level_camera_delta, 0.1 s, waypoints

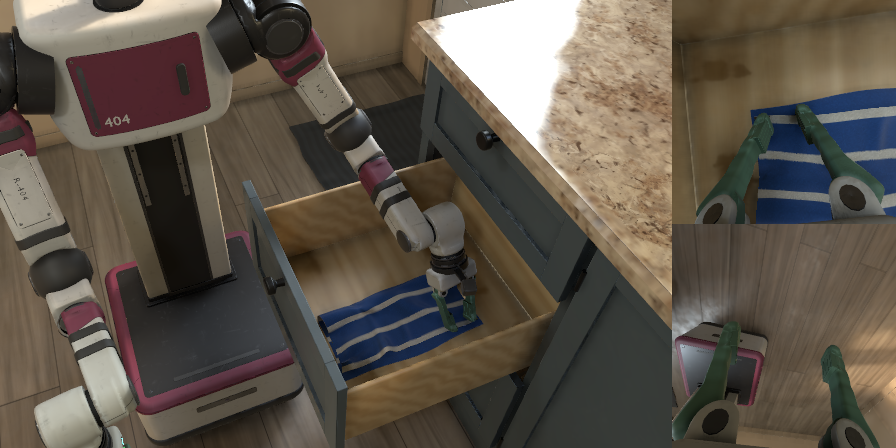R -326 972 348, 0 100 0, -92 0 -39, 100. L 254 1048 694, 24 89 -38, -85 0 -53, 30. Camera 1506, 1 74 67, 100 -1 0

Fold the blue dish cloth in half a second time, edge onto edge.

R500500500 L499502500500500500500
